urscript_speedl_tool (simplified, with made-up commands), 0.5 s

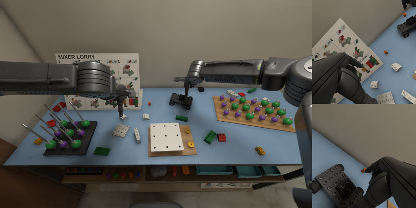R 166 425 512, 2 100 0, 15 0 99, 59, tips 13 -11 103, 13 86 105, 5 36 63, -8 34 56, -18 33 50. L -126 335 322, 0 100 0, 0 0 -100, 61, tips 13 11 103, 13 -89 104, 5 -37 62, -8 -33 56, -18 -32 50. Base. Head 0 46. Camera 522, 0 72 69, 100 0 0

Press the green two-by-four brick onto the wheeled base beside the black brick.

right: speedl(in_tool([-0.205, -0.062, -0.004, 0.01, 0.01, -0.61]), a=5)
right: rq_move(69)
right: set_thumb([0.000, 0.000, 0.000])
right: set_index([0.000, 0.000, 0.000])
right: set_middle([0.000, 0.000, 0.000])
right: set_ring([0.000, 0.000, 0.000])
right: set_little([0.000, 0.000, 0.000])
left: speedl(in_tool([0.002, 0.001, -0.001, 0.00, 0.00, 0.00]), a=5)
left: rq_move(63)
left: set_thumb([0.000, 0.000, 0.000])
left: set_index([0.000, 0.000, 0.000])
left: set_middle([0.000, 0.000, 0.000])
left: set_ring([0.000, 0.000, 0.000])
left: set_little([0.000, 0.000, 0.000])
set_base([0.000, 0.000, 0.000])
set_head([0.00, 0.00])
